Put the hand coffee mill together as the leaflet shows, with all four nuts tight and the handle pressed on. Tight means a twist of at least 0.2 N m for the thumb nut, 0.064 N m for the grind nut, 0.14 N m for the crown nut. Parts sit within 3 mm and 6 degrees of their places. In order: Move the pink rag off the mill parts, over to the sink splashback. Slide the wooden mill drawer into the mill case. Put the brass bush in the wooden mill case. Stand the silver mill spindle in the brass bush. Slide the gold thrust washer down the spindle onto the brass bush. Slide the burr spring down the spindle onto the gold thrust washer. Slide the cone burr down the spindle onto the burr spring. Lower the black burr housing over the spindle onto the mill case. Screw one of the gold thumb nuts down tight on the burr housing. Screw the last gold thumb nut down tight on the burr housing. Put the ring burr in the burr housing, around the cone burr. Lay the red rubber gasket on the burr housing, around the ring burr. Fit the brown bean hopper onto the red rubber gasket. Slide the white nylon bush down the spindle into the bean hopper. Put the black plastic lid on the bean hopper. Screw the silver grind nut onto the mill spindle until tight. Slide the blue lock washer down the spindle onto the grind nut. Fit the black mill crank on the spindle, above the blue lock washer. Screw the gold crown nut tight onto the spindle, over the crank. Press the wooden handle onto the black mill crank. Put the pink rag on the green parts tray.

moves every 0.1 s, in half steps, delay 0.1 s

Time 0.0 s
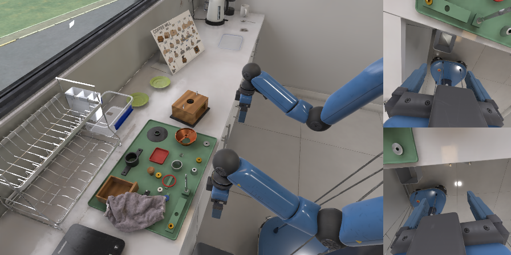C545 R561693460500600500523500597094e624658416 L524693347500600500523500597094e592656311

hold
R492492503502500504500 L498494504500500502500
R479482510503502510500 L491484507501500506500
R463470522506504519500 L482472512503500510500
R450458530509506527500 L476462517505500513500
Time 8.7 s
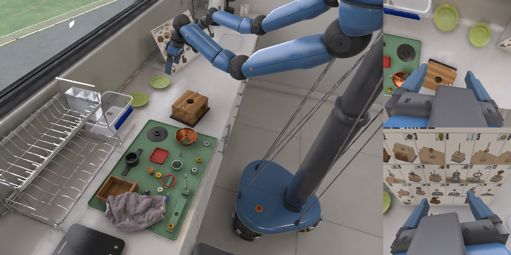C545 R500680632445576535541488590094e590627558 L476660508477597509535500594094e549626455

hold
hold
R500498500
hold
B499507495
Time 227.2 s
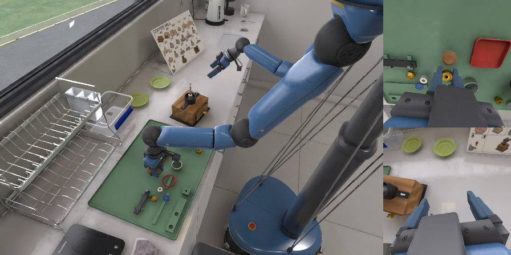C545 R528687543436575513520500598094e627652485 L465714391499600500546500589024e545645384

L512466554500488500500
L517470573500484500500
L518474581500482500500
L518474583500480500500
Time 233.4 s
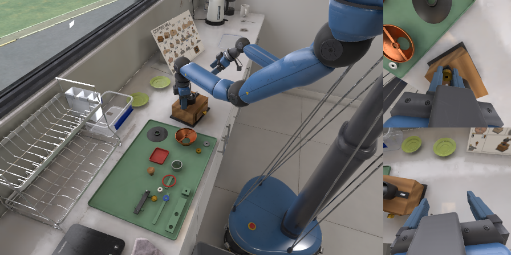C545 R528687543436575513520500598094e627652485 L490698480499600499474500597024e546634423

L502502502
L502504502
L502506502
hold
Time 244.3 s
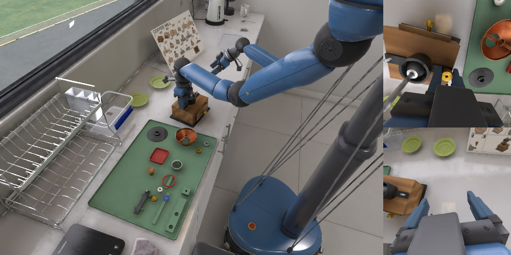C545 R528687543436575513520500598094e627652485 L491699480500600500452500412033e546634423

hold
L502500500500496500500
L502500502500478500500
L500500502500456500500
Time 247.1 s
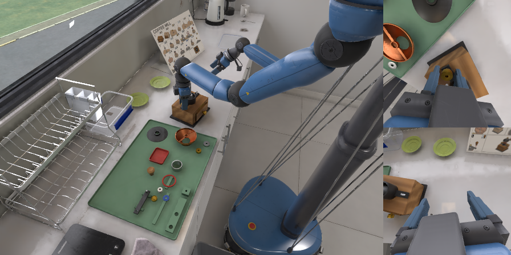C545 R528687543436575513520500598094e627652485 L491699480500600500474500596037e546634423

hold
hold
L500500500500500500464
hold
hold
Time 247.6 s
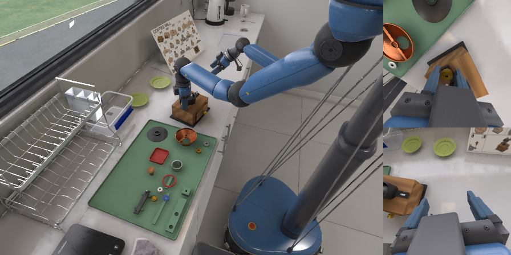C545 R528687543436575513520500598094e627652485 L490699480500600500474500596037e546634423

hold
hold
hold
L502498500500504500500
L502498500500522500500
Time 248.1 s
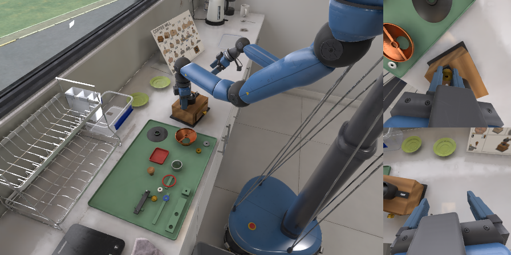C545 R528687543436575513520500598094e627652485 L490699480500600500474500596024e546634423

L500498500500544500500
L500498500500572500500
L500498500500592500500
L500498500500600500500
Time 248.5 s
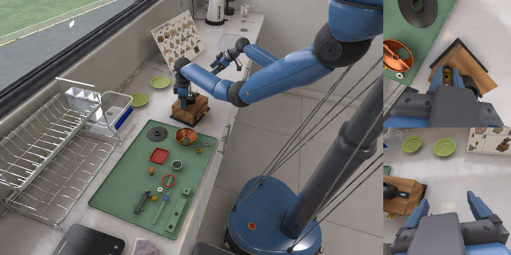C545 R528687543436575513520500598094e627652485 L490699480500600500515500599024e546634423

L500498500500604500500
L500498500500604500500
L500498500500602500500
L500498500500602500500
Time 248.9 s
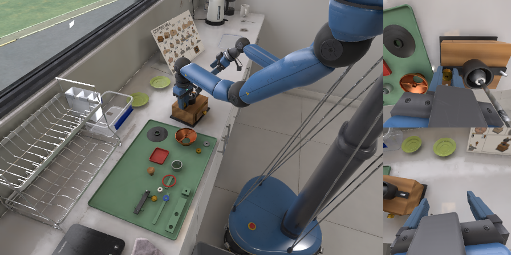C545 R528687543436575513520500598094e627652485 L490699480500600500574500567024e546634423

L500498500500602500500
L500498500500602500500
L500498500500604500500
L500498500500604500500
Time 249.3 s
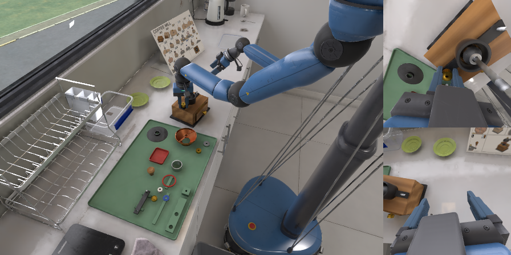C545 R528687543436575513520500598094e627652485 L490699480500600500599500486024e546634423

L500498500500602500500
L500498500500602500500
L500498500500604500500
L500498498500602500500
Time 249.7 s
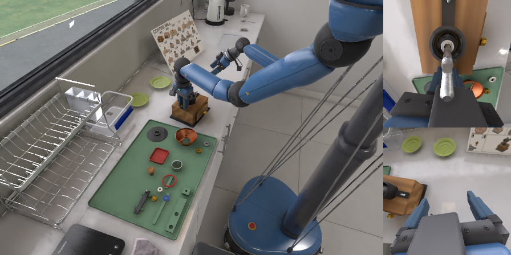C545 R528687543436575513520500598094e627652485 L491699480500600500568500427024e546634423

L500498498500602500500
L500498498500602500500
L500496498500600500500
L500498500500582500500
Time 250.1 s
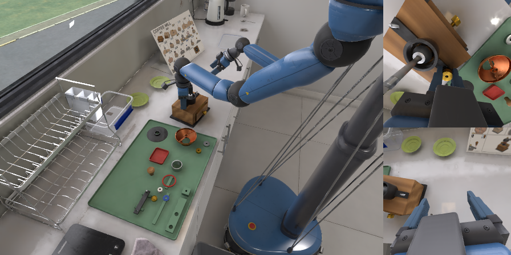C545 R528687543436575513520500598094e627652485 L491699480501600500497500400024e546634423

L500498500500558500500
L500498498500532500500
hold
hold
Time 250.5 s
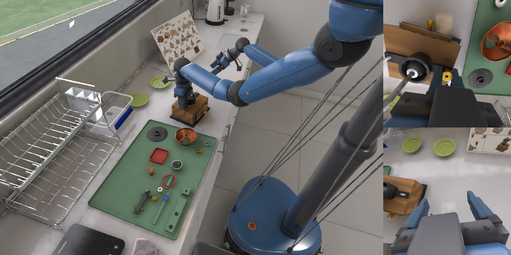C545 R528687543436575513520500598094e627652485 L491699480501600500453500412024e546634423

L500498498500500500514
L500498498500500500513
hold
hold
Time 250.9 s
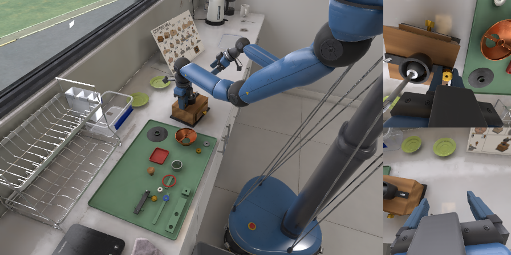C545 R528687543436575513520500598094e627652485 L491699480500600500452500412024e546634423

hold
hold
L502500500500496500500
L502498500500478500500
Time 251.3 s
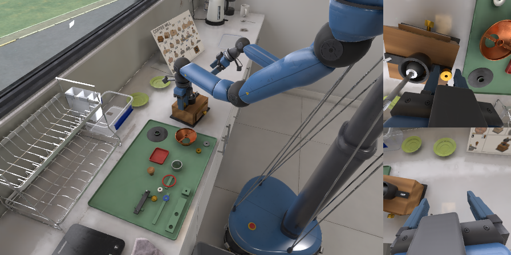C545 R528687543436575513520500598094e627652485 L491699480500600500453500412037e546634423

L502498500500456500500
L500500500500428500500
L500500500500408500500
L500500500500398500500
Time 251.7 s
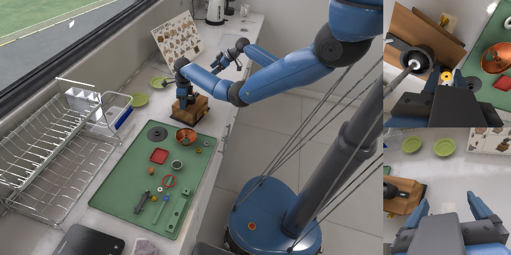C545 R528687543436575513520500598094e627652485 L491699480501600500493500400037e546634423

L500500500500398500500
L500500500500398500500
L500498500500398500500
L500498500500396500500
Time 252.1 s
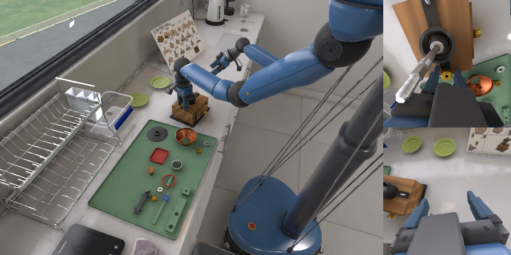C545 R528687543436575513520500598094e627652485 L491699480500600500572500430037e546634423

L502498498498396500500
L502500498498398500500
L500500500500398500500
L500500500500398500500
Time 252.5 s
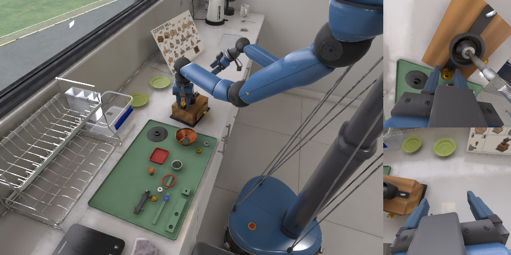C545 R528687543436575513520500598094e627652485 L491699480500600500600500491037e546634423

L500498500500398500500
L500498500500396500500
L500500500500398500500
L500500500500398500500
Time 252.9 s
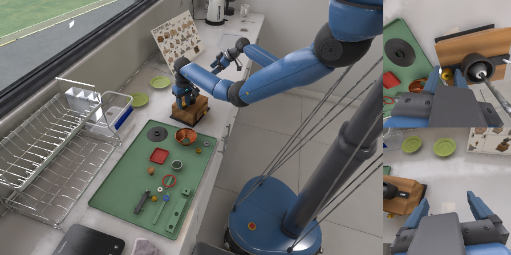C545 R528687543436575513520500598094e627652485 L490699480500600500577500564037e546634423

L500498500500398500500
L502498500500398500500
L502500498500400500500
L500500498500418500500
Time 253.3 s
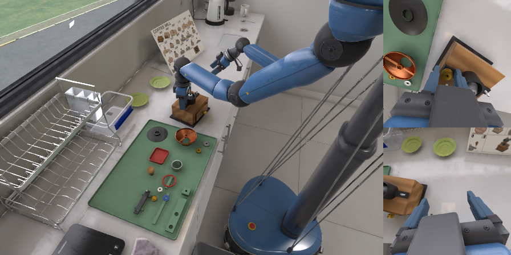C545 R528687543436575513520500598094e627652485 L491699480500600500501500600037e546634423

L500498500500442500500
L500498500500470500500
L500500500500490500500
hold
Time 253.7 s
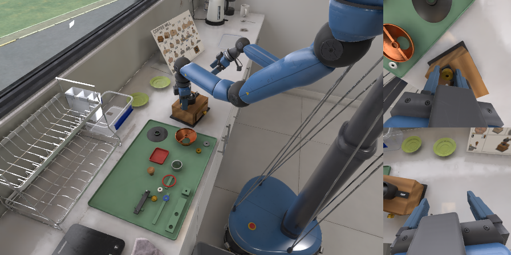C545 R528687543436575513520500598094e627652485 L490698480500600500474500597037e546634423

hold
L500500500500502500463
hold
hold
hold
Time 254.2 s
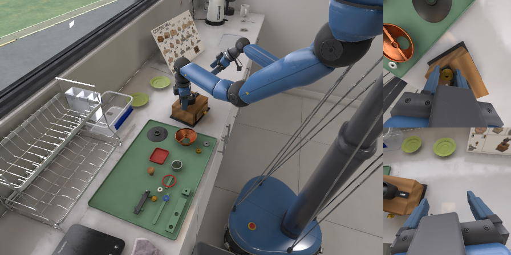C545 R528687543436575513520500598094e627652485 L490699480500600500474500597037e546634423

hold
hold
L502498498500502500500
L500498498500520500500
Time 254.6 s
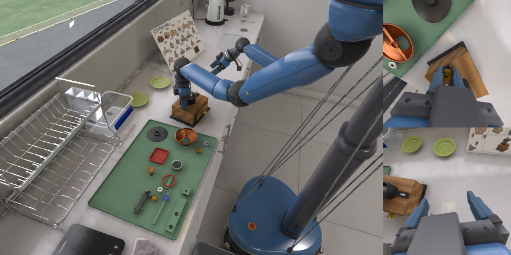C545 R528687543436575513520500598094e627652485 L490699480500600500474500597024e546634423

L500498498500544500500
L500498498500572500500
L500500498500594500500
L500500498500602500500
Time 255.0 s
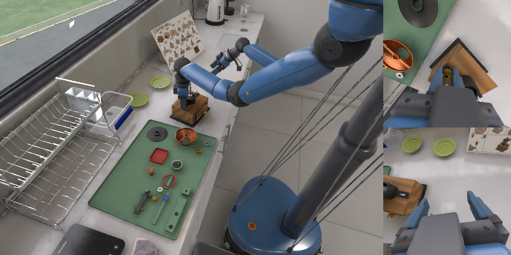C545 R528687543436575513520500598094e627652485 L490699480500600500506500600024e546634423

L500500498500602500500
L500500498500602500500
L500500498500602500500
L500500498500604500500
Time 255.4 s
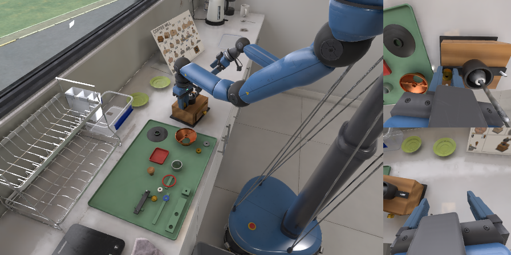C545 R528687543436575513520500598094e627652485 L490699480500600500574500567024e546634423

L500500498500604500500
L500500500500602500500
L500498500500602500500
L500498500500604500500
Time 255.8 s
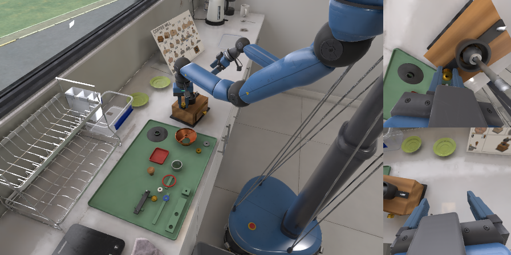C545 R528687543436575513520500598094e627652485 L490699480500600500599500486024e546634423

L498498498500602500500
L498498498500602500500
L500500498500602500500
L500498498500604500500
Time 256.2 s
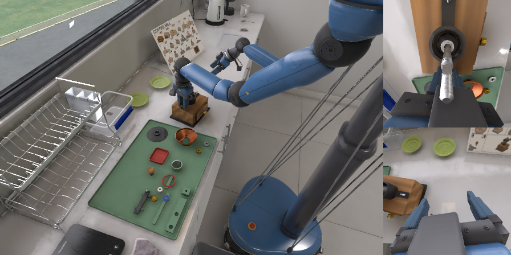C545 R528687543436575513520500598094e627652485 L491699480500600500561500420024e546634423

L500498498500604500500
L500498498500602500500
L500498498500598500500
L500498498500582500500
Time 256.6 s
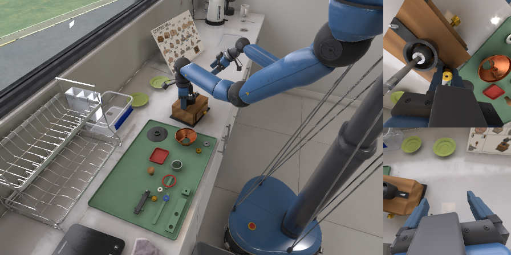C545 R528687543436575513520500598094e627652485 L491699480500600500488500401024e546634423

L500498498500558500500
L500498498500530500500
L500498498500510500500
hold
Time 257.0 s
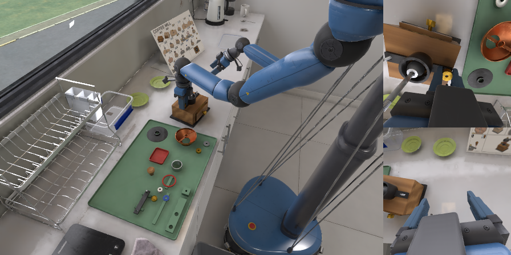C545 R528687543436575513520500598094e627652485 L491699480500600500453500412024e546634423

hold
L500498498500500500514
L500498498500500500513
hold
hold
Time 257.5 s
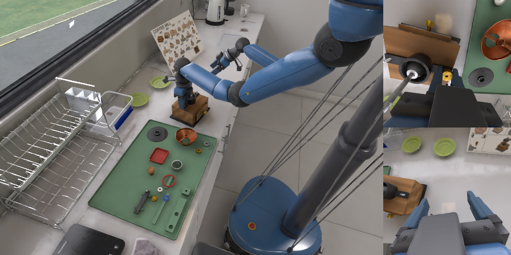C545 R528687543436575513520500598094e627652485 L491699480500600500452500412025e546634423

hold
hold
L500498500500488500500
L500500502500466500500
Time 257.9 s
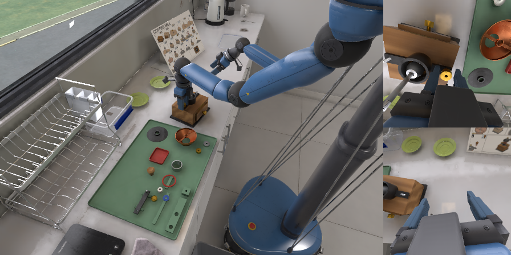C545 R528687543436575513520500598094e627652485 L491699480500600500453500412037e546634422

L500500500500440500500
L500500500500418500500
L500498498500404500500
L500498498500398500500
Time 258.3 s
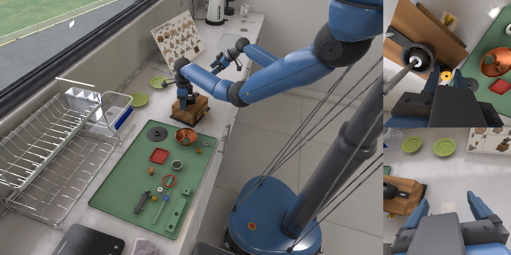C545 R528687543436575513520500598094e627652485 L491699480500600500511500401037e546634423

L500498500500396500500
L502500500500396500500
L502500502500398500500
L500500500500398500500
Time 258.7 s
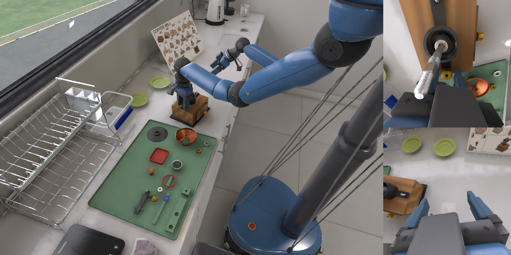C545 R528687543436575513520500598094e627652485 L491699480500600500572500431037e546634423

L500498500500398500500
L500498500500398500500
L502500500500396500500
L502500500500396500500
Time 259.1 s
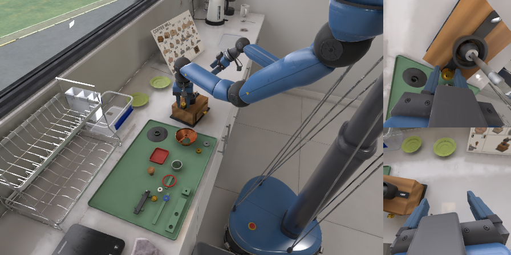C545 R528687543436575513520500598094e627652485 L490699480500600500600500501037e546634423

L500500500500398500500
L500500500500398500500
L500500498500398500500
L500500498500398500500
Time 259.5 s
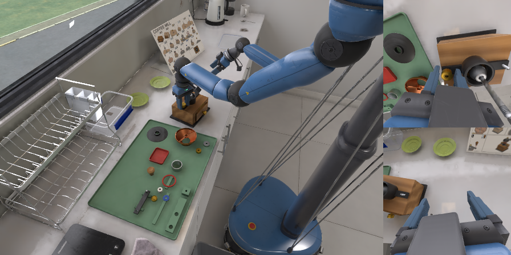C545 R528687543436575513520500598094e627652485 L490699480500600500570500571037e546634423

L500498500500396500500
L500498500500396500500
L500498500500410500500
L500500500500430500500
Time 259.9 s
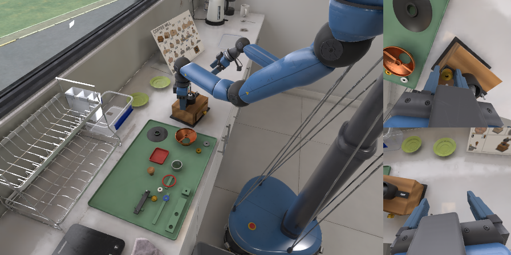C545 R528687543436575513520500598094e627652485 L490699480500600500501500600037e546634423

L500500500500456500500
L500500500502482500500
L500500500502496500500
hold
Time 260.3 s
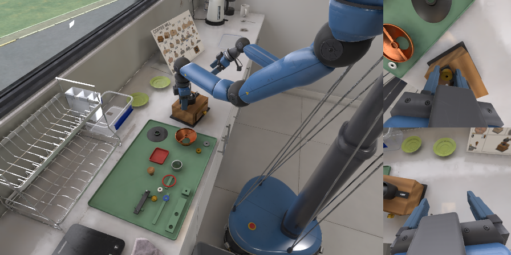C545 R528687543436575513520500598094e627652485 L490699480500600500474500597037e546634423

hold
L500498500500500500463
hold
hold
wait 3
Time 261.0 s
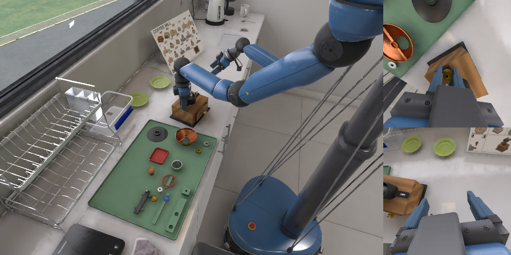C545 R528687543436575513520500598094e627652485 L490699480500600500474500596024e546634423

hold
hold
L502500500500512500500
L502500500500532500500
L502500500500558500500
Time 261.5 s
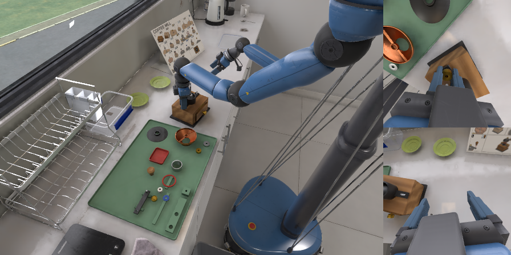C545 R528687543436575513520500598094e627652485 L490699480500600500480500598024e546634423

L502500500500584500500
L502500498500598500500
L502500498500602500500
L502500498500604500500
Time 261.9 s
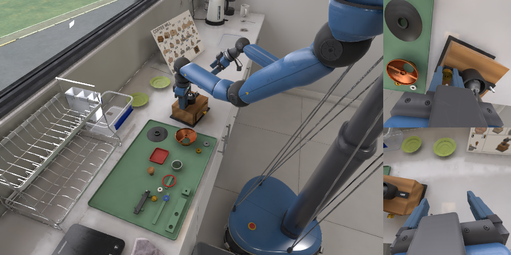C545 R528687543436575513520500598094e627652485 L490699480500600500543500590024e546634423

L502500498500604500500
L500500498500602500500
L502500498500602500500
L500500498500602500500
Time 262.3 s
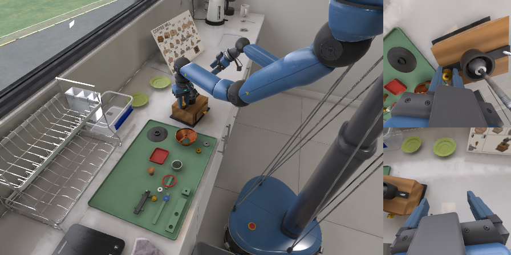C545 R528687543436575513520500598094e627652485 L490699481500600500594500534024e546634423

L500500498500604500500
L500500498500604500500
L500500498500602500500
L500500498500602500500
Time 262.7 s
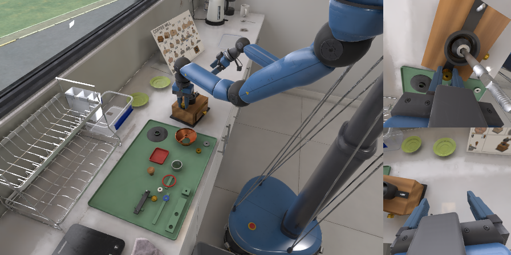C545 R528687543436575513520500598094e627652485 L491699481500600500591500458024e546634423

L500500498500602500500
L500500498500602500500
L500500498500604500500
L500498498500604500500
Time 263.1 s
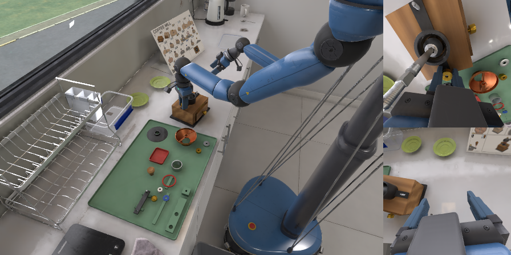C545 R528687543436575513520500598094e627652485 L491699480500600500535500406024e546634423

L500498498500602500500
L500498498500590500500
L500498500500570500500
L500498500500546500500
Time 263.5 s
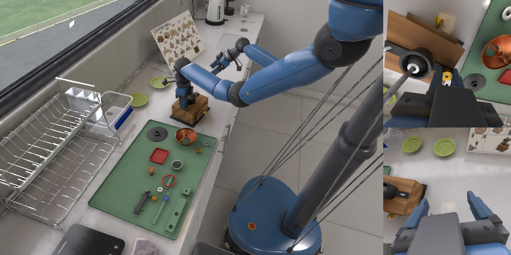C545 R528687543436575513520500598094e627652485 L491699480500600500466500406024e546634423

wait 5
L500496500
hold
hold
L500496500500500500514
